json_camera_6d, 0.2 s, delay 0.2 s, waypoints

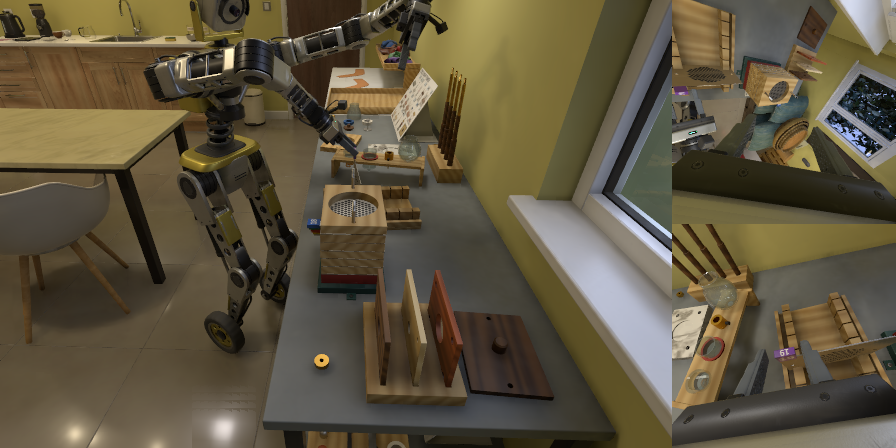R 57 -247 1217, 72 56 42, 6 55 -83, 46. L 190 -450 990, -24 95 -20, 12 -17 -98, 75. Base. Camera 653, 0 -84 -55
{"right": {"position": [0.057, -0.247, 1.217], "rotation": [0.696, -0.621, -0.360, 0.062, 0.552, -0.832], "gripper": 0.046}, "left": {"position": [0.190, -0.450, 0.990], "rotation": [0.962, 0.262, 0.077, 0.125, -0.172, -0.977], "gripper": 0.075}, "base": [0.000, 0.000, 0.000]}

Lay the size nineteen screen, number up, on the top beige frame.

{"right": {"position": [0.057, -0.237, 1.223], "rotation": [0.696, -0.621, -0.361, 0.062, 0.552, -0.832], "gripper": 0.046}, "left": {"position": [0.190, -0.450, 0.990], "rotation": [0.962, 0.262, 0.076, 0.124, -0.172, -0.977], "gripper": 0.075}, "base": [0.000, 0.000, -0.001]}
